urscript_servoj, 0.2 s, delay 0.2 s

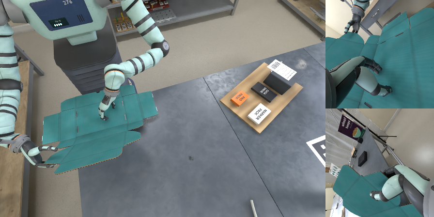R joints 33 25 -3 87 87 -63 97, 617 -150 890, 21 98 2, 75 -15 -65, 28, tips 13 19 105, 18 59 105, 3 60 105. L joints 38 33 -44 114 59 -82 37, 436 38 775, 1 0 -100, -65 76 -1, 48, tips 13 -9 104, 18 -70 105, 3 -70 105. Torso joints 206. Base. Camera 868 176 1483, -46 14 -88, 31 95 -2
servoj([0.5816, 0.4427, -0.0516, 1.5217, 1.5266, -1.1071, 1.6972]) # right
rq_move(167) # right
set_thumb([0.013, 0.019, 0.105]) # right
set_index([0.018, 0.059, 0.105]) # right
set_middle([0.003, 0.060, 0.105]) # right
servoj([0.6577, 0.5686, -0.7677, 1.9896, 1.0227, -1.4320, 0.6539]) # left
rq_move(103) # left
set_thumb([0.013, -0.009, 0.104]) # left
set_index([0.018, -0.070, 0.105]) # left
set_middle([0.003, -0.070, 0.105]) # left
set_torso([0.206])
set_base([0.000, 0.000, 0.0000])

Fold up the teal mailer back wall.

servoj([0.5399, 0.4357, -0.0284, 1.6207, 1.4948, -1.1166, 1.6755]) # right
rq_move(170) # right
set_thumb([0.013, 0.019, 0.104]) # right
set_index([0.017, 0.057, 0.105]) # right
set_middle([0.003, 0.059, 0.105]) # right
servoj([0.6564, 0.5673, -0.7726, 1.9781, 1.0231, -1.4325, 0.6506]) # left
rq_move(102) # left
set_thumb([0.012, -0.008, 0.105]) # left
set_index([0.018, -0.069, 0.105]) # left
set_middle([0.003, -0.070, 0.106]) # left
set_base([0.000, 0.000, -0.0001])
